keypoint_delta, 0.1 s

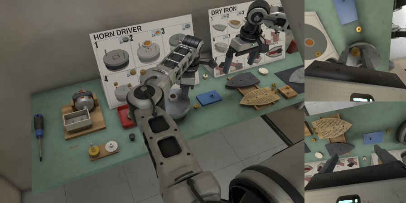R 328 519 657, 0 100 0, -90 0 -43, 110. L 123 594 587, 0 100 0, -12 0 -99, 36. Base. Camera 677, 0 74 67, 100 1 0

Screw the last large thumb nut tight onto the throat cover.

R500501500500499500500499500 L500501500530500503471500495 B500500500
